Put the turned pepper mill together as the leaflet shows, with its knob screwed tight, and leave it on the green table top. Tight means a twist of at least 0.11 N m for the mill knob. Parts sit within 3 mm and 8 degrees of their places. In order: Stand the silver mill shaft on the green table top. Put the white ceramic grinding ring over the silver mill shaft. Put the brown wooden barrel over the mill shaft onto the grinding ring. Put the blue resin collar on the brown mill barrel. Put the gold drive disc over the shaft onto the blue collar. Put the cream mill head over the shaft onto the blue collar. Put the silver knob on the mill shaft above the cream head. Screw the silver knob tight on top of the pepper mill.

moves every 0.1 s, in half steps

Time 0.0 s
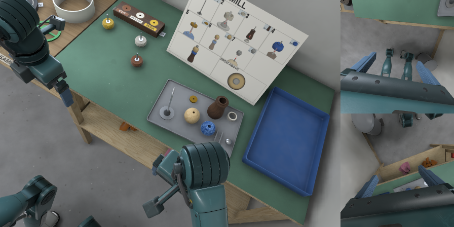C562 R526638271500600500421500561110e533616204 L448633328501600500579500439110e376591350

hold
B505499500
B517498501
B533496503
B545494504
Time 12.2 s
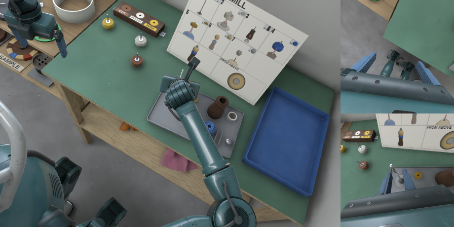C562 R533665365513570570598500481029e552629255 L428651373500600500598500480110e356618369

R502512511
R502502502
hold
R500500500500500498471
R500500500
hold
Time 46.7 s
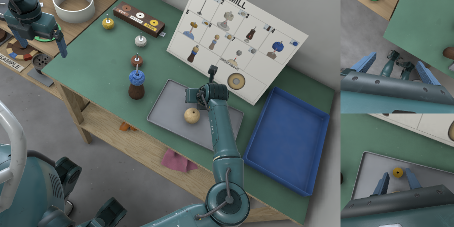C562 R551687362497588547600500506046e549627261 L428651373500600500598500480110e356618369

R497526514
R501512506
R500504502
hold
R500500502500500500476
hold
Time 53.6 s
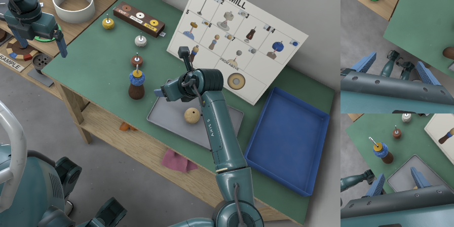C562 R523657350469583545582500557072e551619253 L428651373501600500598500480110e356618369

R587534452507506505500e524536429
R587542454507506505500e519540434
R584546456507504505500e514538442
R584552456507504504500e509536443
R573552461507504504500
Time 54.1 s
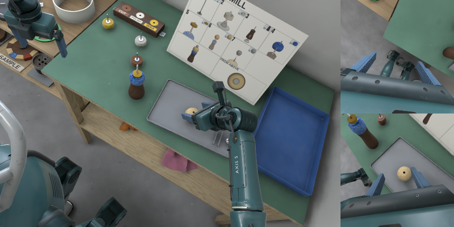C562 R546669337467578553584499554072e555629235 L428651373501600500598500480110e356618369

R552546474505504503500
R533532486
R516518493
R505508497500500502500
hold
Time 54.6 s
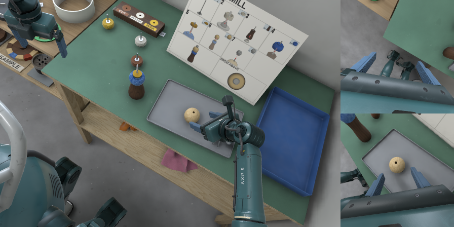C562 R553675334466577555585500552072e556634231 L428651373500600500598500480110e356618369

hold
hold
hold
R491518516
R482538531
R479546535
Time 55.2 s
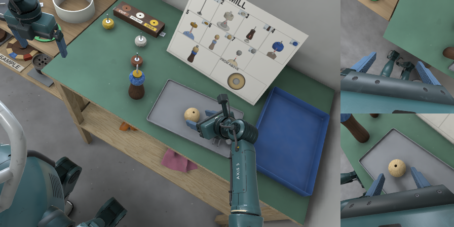C562 R550681339466577554585500553072e556635234 L428651373500600500598500480110e356618369

R480542531
R485534524
R491524516
R494512509
hold
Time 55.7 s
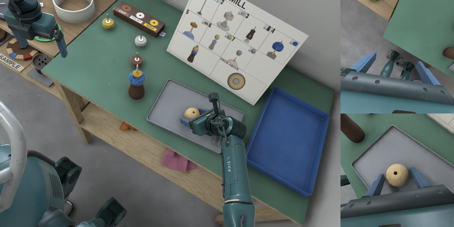C562 R547687343466577555585500552072e555638240 L428651373500600500598500480110e356618369

hold
R500500500500500500476
hold
hold
hold
hold
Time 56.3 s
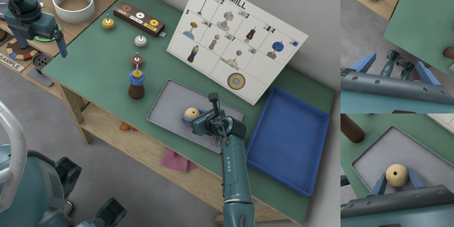C562 R547687344466577555585500552055e555638240 L428651373500600500598500480110e356618369

hold
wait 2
R496472501
R489442506
R468424516e498462512
R448418526e495456517
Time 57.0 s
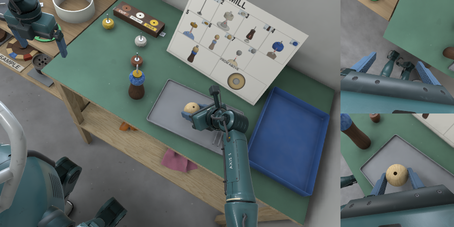C562 R544677345466577555585500552055e555634240 L428651373500600500598500480110e356618369

R435418532e492456529
R429422531500500500500
R424424532
R422426531
R420430531
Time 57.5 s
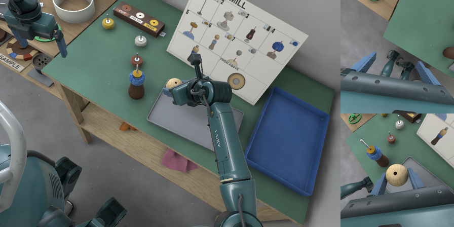C562 R524656354466577555585500552055e552622250 L428651373500600500598500480110e356618369

R421434529
R430450525
R443466521
R469482512
R491494504
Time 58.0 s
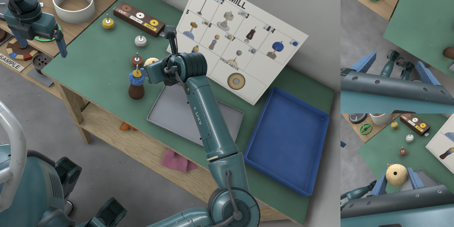C562 R508644360466577555585500552055e547614259 L428651373500600500598500480110e356618369

hold
hold
hold
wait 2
R477500512e491488513
R456500524
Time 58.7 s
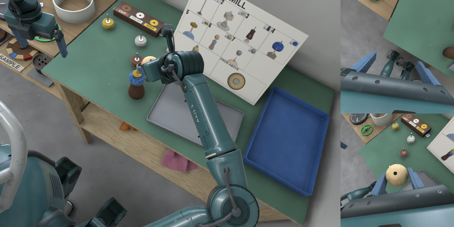C562 R504644361466576555585500552055e547614260 L428651373500600500598500480110e356618369

R450500527
R458502524
R475504515
R489506506
R496516499
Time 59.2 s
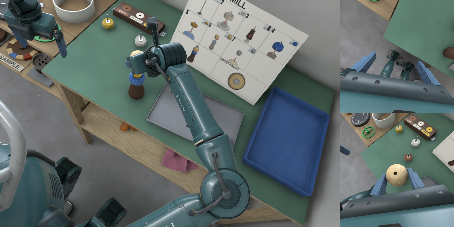C562 R497645366466577555585500552055e543612266 L428651373500600500598500480110e356618369

R498526500
R500530500
R502532500
R502538500
R500540500
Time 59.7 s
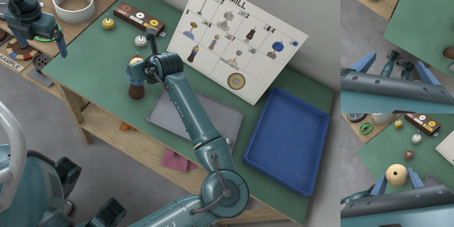C562 R496655366466577555585500552055e544615266 L428651373500600500598500480110e356618369

R500528500
R500512500
hold
hold
R500500500
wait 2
R498502500
hold
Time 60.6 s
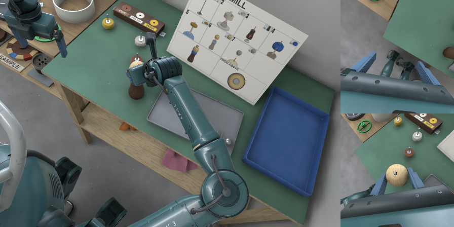C562 R496658366466577555585500552055e545617267 L428651373500600500598500480110e356618369

R498506500
R500508500
R500510498
R500510498
R500508500
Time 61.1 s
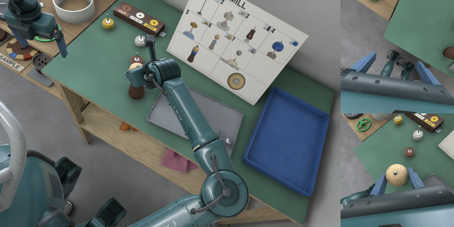C562 R496660366466577555585500552055e545618267 L428651373500600500598500480110e356618369

hold
hold
R500500500500500500514
R500500500500500500513
hold
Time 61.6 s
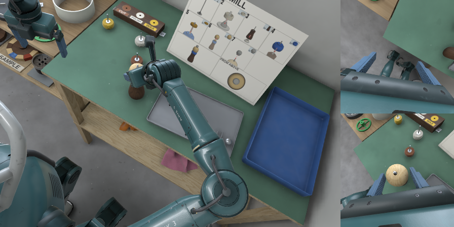C562 R496660366466577555585500552067e545618267 L428651373500600500598500480110e356618369

hold
R505490493
R515472476
R533462460498498498470
R556466444498494498500e522492439
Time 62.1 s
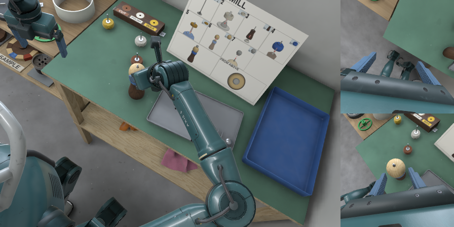C562 R500655361467577554585500553059e547617261 L428651373500600500598500480110e356618369

R575484440498492500500
R587504440496492497500
R591516445496492497500
R592522449496492499500
R591526451496492499500
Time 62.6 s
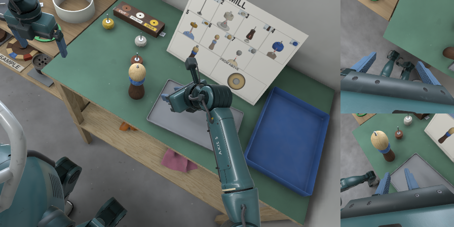C562 R523656345464579550581500559039e553622244 L428651373501600500598500480110e356618369

R593528451496494497500
R595528452498494498500e506516458
R595528454498492498500
R593528455496492497500
R593528455496494497500
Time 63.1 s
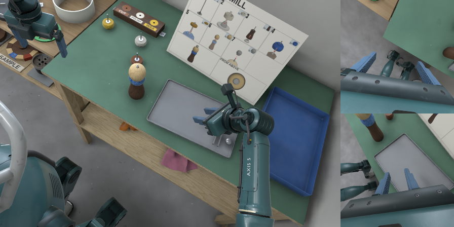C562 R549663332462580546576500564039e555628234 L428651373500600500598500480110e356618369

R596530456496494497500
R596530456496494497500
R592528457498492498500
R592528457498492498500
R583528463496494497500
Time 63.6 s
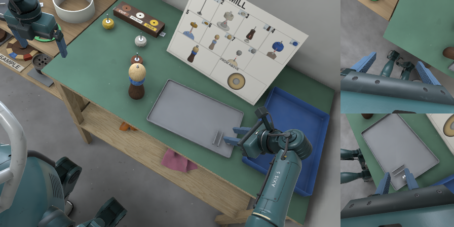C562 R577672319460582541572500570039e556632235 L428651373500600500598500480110e356618369

R567526472496496497500
R542520484498496498500
R520510492
R507504497
hold
hold
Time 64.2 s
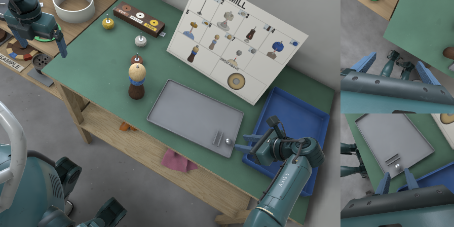C562 R585675315460583540570500571039e555634240 L428651373500600500598500480110e356618369

hold
R490520508
R480540516e501510496
R480548520e498510498
R482542519
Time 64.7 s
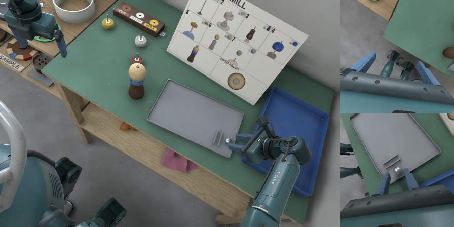C562 R582683319460583540570500571039e555636240 L428651373500600500598500480110e356618369

R483536515
R488526510
R495512505
hold
hold
R500500500500500500475
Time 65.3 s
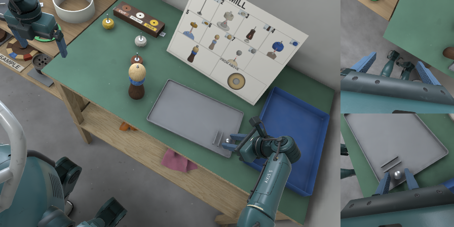C562 R579688321460583539570500571039e555638240 L428651373500600500598500480110e356618369

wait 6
R500500500500500500504
hold
hold
hold
hold
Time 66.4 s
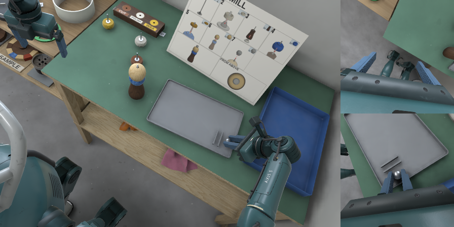C562 R579688321460583539570500571022e555638240 L428651373500600500598500480110e356618369

R495476503
R486452509
R460444525
R437450539
R426454546
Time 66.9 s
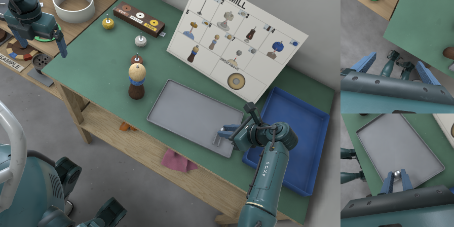C562 R571677326460583539570500571022e555634240 L428651373500600500598500480110e356618369

R421454548
R419454547
R421456548e495474526
R420458545500498500500e493472527
R418458545e491474533
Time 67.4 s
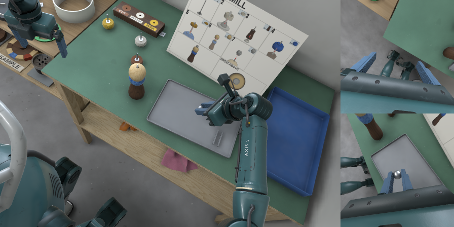C562 R547664340460583539570500572022e554627245 L428651373500600500598500480110e356618369

R420458543e489476533
R420458543e487474534
R418460543
R418460543
R415462540
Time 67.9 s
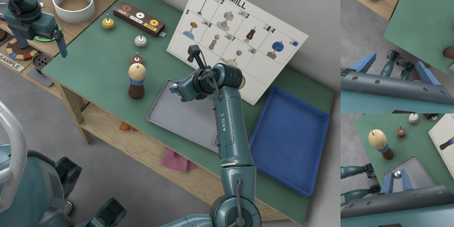C562 R525653352460583539570500572022e550620255 L428651373500600500598500480110e356618369

R415462540
R415464540
R415466538
R427478530500498502500
R444488524e478482528
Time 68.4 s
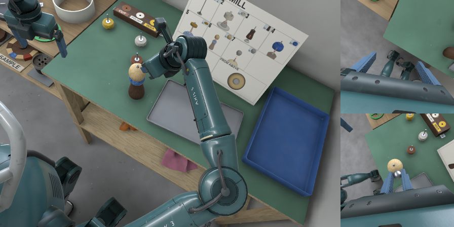C562 R503645361459583538569500573022e543614268 L428651373500600500598500480110e356618369

R471496513
R491498502
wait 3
R500500500
hold
hold
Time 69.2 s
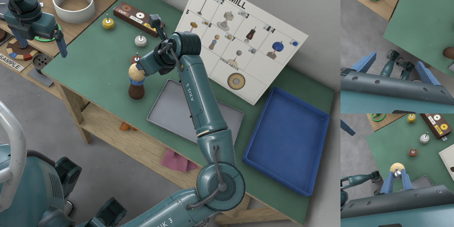C562 R500645362459583538569500572022e541612270 L428651373500600500598500480110e356618369

R486500509
R476502518
R480504516
R492504509
R500502502
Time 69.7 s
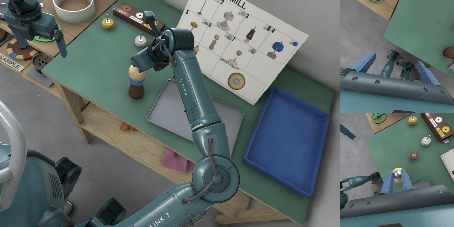C562 R497646365459583538569500572022e539612273 L428651373500600500598500480110e356618369

hold
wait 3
R500502500
hold
R498508500
R498512500
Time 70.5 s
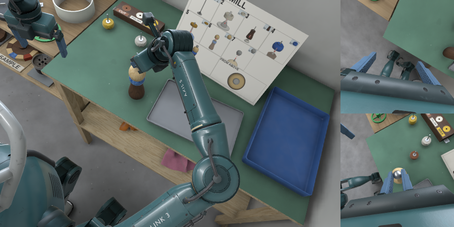C562 R496647365459583538569500572022e539613273 L428651373500600500598500480110e356618369

R500514500
R502512500
R500508500
hold
R502506500500500498500
hold
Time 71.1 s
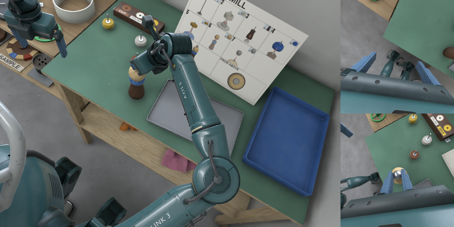C562 R496648365459583539569500573022e540614273 L428651373500600500598500480110e356618369

hold
R502506500500500500515
R502506500500500500513
hold
hold
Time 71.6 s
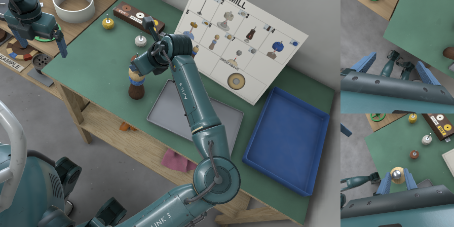C562 R497649365459583539569500573035e540614272 L428651373500600500598500480110e356618369

R498498500498500498500 L500502498498498498460
R498500500492492488500 L507512487491490494460
R500502498486486479500 L513522474482480488460
R500502498483482474500 L518526471478474486467
R500502498483482474500 L520526469477474483500
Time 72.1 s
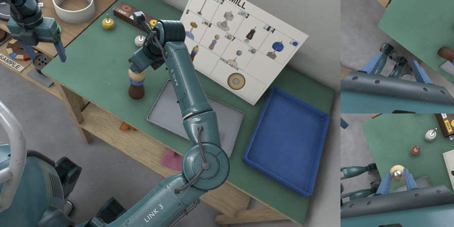C562 R497650365469592526560498580035e534611278 L431656368510599488599489496077e354621369

R500502498483482474500 L522524472477474483500
R500502498483482472500 L524522474477474483500
R500502500483482472500 L525522476476476485500
R502500500483482474500 L527522479476476485500
R502502500483484474500 L530520482477474483500
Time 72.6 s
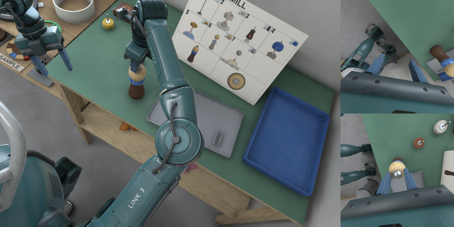C562 R497650364488599508547498588035e522606288 L437662361527592473595478520066e349626367

R502500498485478475500 L529518485477474483500
R502498498491446482500 L531516488479476484500
R500500500497412493500 L533516488479476484500
R500502500500398500500 L535516491476474485500
R500500500500394500500 L536514493476474485500e495510497
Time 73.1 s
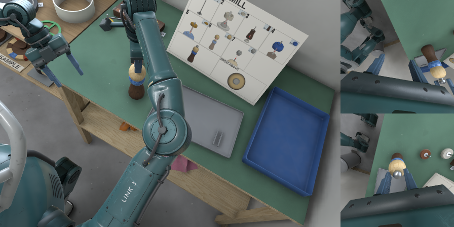C562 R498650364500600500489500599035e516607293 L446666358548580464583472548066e346631366

R500500500500394500500 L538512495477474483500e496508497
R500500500500392500500 L541512498477474483500e496508497
R500500500500394500500e497506504 L542510502479476484500e502512502
R500500500500394500500 L544508507479476484500
R500498500500394500500 L544508507476474485500
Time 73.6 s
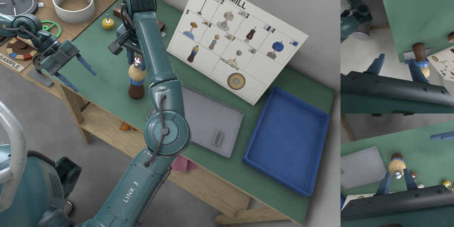C562 R498650364500600500406500535035e516609293 L459670358570561462562474574066e346634366

R502502500498400500500 L546508507476474485500
R500502502500438500500 L549506512479474484500
R500500500500480500500 L548504514479474484500
L552504514477474483500
R500500500 L551504518477476483500
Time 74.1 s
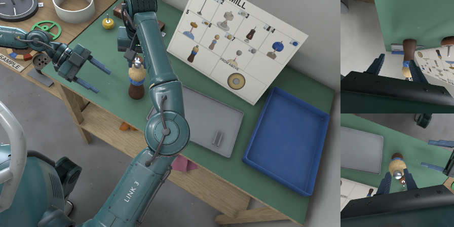C562 R499650365500600500400500498035e516610294 L472671361586542470539485591066e350638369

L553502521478476486500
L555500523478474486500
L553502523478476486500
L545502521482478486500
L528500514489486492500
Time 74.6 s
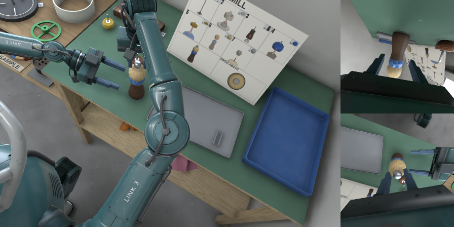C562 R499650365500600500400500498035e516610294 L485672367595526482519498598066e359645372

L511500504
L504500501
hold
L500500500
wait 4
L498500500
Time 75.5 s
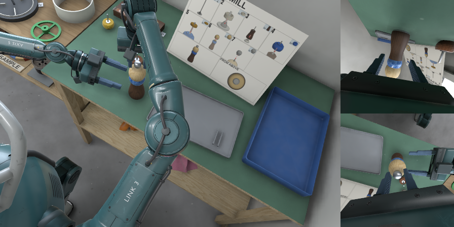C562 R499650365500600500400500498035e516610294 L487672367595525484517500599066e360645373

hold
hold
hold
L525508495
L551514490
L555516489
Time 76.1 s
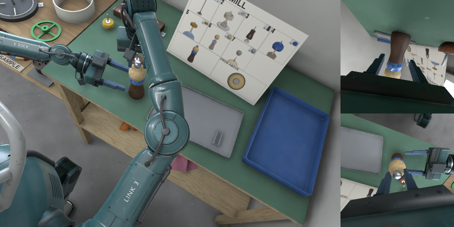C562 R498650365500600500400500498035e516610294 L490673366595525484517500599066e365646374

L547512489
L536510491
L530506494
L515504497
hold
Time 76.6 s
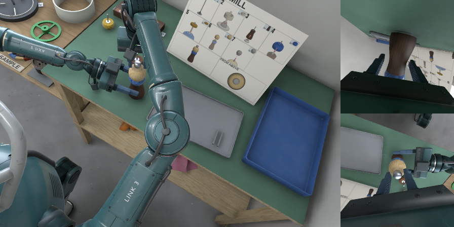C562 R499650365500600500400500498035e516610294 L501676364595525484517500599066e375646376

hold
L500500500500498500468
hold
L500500500
hold
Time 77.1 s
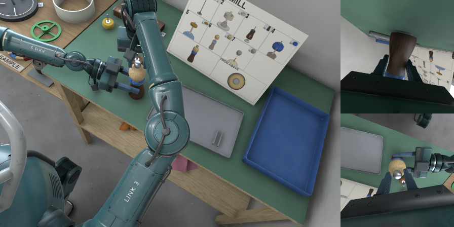C562 R498650365500600500400500498035e516610294 L501676364596525484516500599044e375645376

hold
hold
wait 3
R500500500500500500477
hold
hold
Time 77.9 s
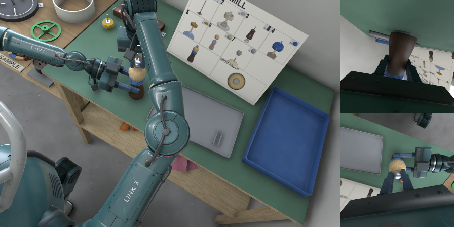C562 R498650365500600500400500498022e516610294 L501676364596525484516500599043e375645376

hold
hold
R500502500
R500502500500506500500
R502504500500544500500
R502504500500586500500
